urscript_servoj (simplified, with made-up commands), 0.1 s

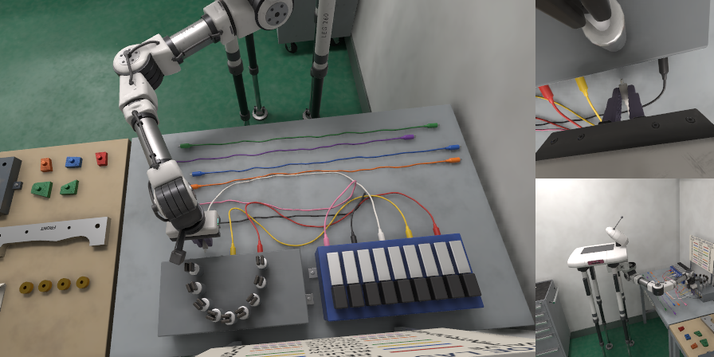R joints 59 86 -87 93 82 -84 23, 810 -115 57, 17 3 -99, 19 -98 0, 13. Torso joints 603. Base. Camera 945 106 824, -38 -10 -92, -10 99 -6
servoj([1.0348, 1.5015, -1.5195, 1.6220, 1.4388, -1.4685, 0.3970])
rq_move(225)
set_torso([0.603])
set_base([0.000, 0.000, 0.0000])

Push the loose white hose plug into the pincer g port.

servoj([1.0136, 1.4951, -1.5217, 1.5923, 1.4288, -1.4613, 0.3923])
rq_move(255)
set_base([0.000, 0.000, 0.0003])
